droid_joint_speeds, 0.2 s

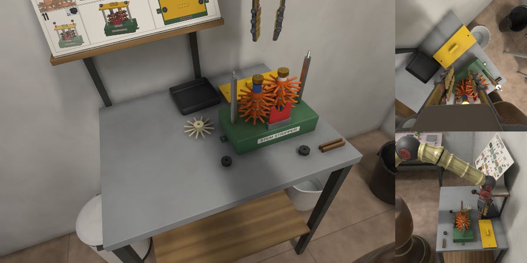R joints 4 33 20 66 0 61 31, 742 -52 244, -1 0 -100, -58 -82 0, 40. Torso joints 255. Base. Camera 125 263 545, 70 -9 -71, -24 -97 -11

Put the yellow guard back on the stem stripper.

[0.00, 0.43, -0.07, -0.37, 0.02, 0.00, -2.15, 0.70, 0.000, 0.000, 0.000, 0.00]
